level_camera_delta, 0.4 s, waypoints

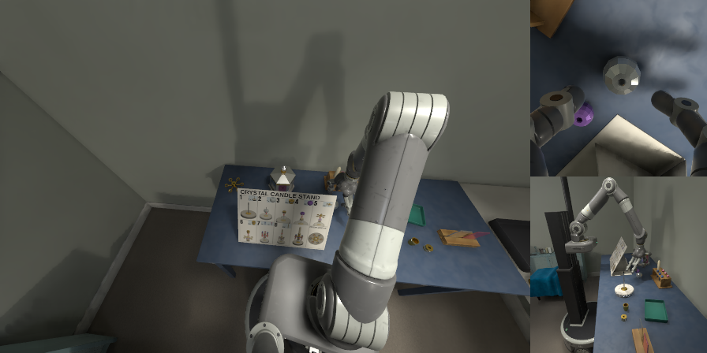R 376 804 461, 0 100 0, 52 0 -86, 68, tips 0 -47 176, 30 125 157, 0 45 178, -30 122 159. Base. Camera 904, 0 80 60, 100 0 0

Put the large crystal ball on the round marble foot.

R502564495500500500499t500500500i500500500m500500500r500503497 B500500500
